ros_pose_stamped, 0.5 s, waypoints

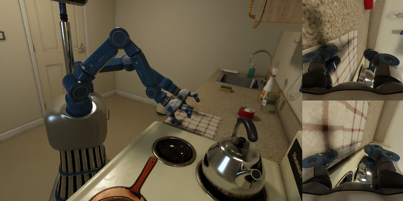R 571 -381 47, 68 -49 -54, 43 -32 84, 52, tips 0 -42 114, 15 33 117, -15 32 117. L 709 -233 51, 68 -61 -42, 31 -28 91, 51, tips 0 35 116, 14 -39 115, -15 -39 115. Camera 157 -1069 471, 28 87 -40, 96 -27 8
right_pose: {position: {x: 0.5705, y: -0.3812, z: 0.0469}, orientation: {x: 0.782, y: 0.397, z: 0.221, w: 0.426}}
right_gripper: {position: 0.0522}
right_thumb: {thumb_x: 0.0000, thumb_y: -0.0421, thumb_z: 0.1144}
right_index: {index_x: 0.0151, index_y: 0.0330, index_z: 0.1174}
right_middle: {middle_x: -0.0151, middle_y: 0.0325, middle_z: 0.1174}
left_pose: {position: {x: 0.7089, y: -0.2334, z: 0.0506}, orientation: {x: 0.768, y: 0.343, z: 0.219, w: 0.494}}
left_gripper: {position: 0.0509}
left_thumb: {thumb_x: 0.0000, thumb_y: 0.0348, thumb_z: 0.1156}
left_index: {index_x: 0.0145, index_y: -0.0385, index_z: 0.1152}
left_middle: {middle_x: -0.0152, middle_y: -0.0388, middle_z: 0.1150}

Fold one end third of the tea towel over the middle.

right_pose: {position: {x: 0.5785, y: -0.3881, z: 0.0615}, orientation: {x: 0.773, y: 0.394, z: 0.227, w: 0.443}}
right_gripper: {position: 0.0473}
right_thumb: {thumb_x: 0.0000, thumb_y: -0.0362, thumb_z: 0.1171}
right_index: {index_x: 0.0152, index_y: 0.0330, index_z: 0.1173}
right_middle: {middle_x: -0.0154, middle_y: 0.0323, middle_z: 0.1179}
left_pose: {position: {x: 0.7200, y: -0.2431, z: 0.0591}, orientation: {x: 0.759, y: 0.338, z: 0.225, w: 0.509}}
left_gripper: {position: 0.0529}
left_thumb: {thumb_x: 0.0000, thumb_y: 0.0347, thumb_z: 0.1154}
left_index: {index_x: 0.0153, index_y: -0.0393, index_z: 0.1189}
left_middle: {middle_x: -0.0142, middle_y: -0.0407, middle_z: 0.1192}
